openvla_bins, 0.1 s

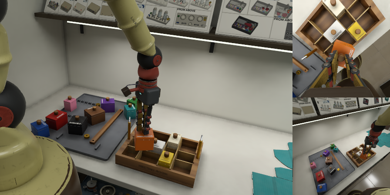R -7 115 881, -7 89 45, 48 43 -77, 19. Base. Camera 1545, 6 -89 -45

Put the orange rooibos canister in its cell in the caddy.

144 131 123 128 140 133 0 128 128 128
